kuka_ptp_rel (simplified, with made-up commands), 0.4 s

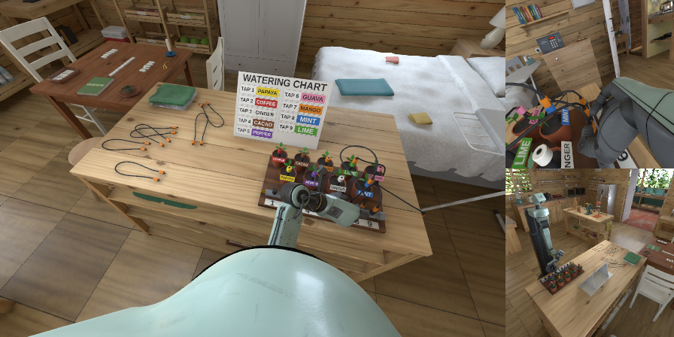R joints 5 0 121 -56 -91 120, 523 -238 900, 66 -44 -61, -55 -84 1, 11, tips 23 35 129, 24 79 130, 8 53 87, -13 49 78. Torso joints 575. Base. Camera 102 18 1548, 59 15 -79, 25 -97 0

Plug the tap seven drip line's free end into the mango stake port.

PTP_REL {A1 -0.49, A2 -0.43, A3 1.13, A4 -0.26, A5 -0.73, A6 -0.33}
GRIP(14.1)
SET_thumb({thumb_x 0.2, thumb_y 0.8, thumb_z -1.3})
SET_index({index_x 0.1, index_y -1.4, index_z -0.8})
SET_middle({middle_x 0.0, middle_y -0.1, middle_z 1.0})
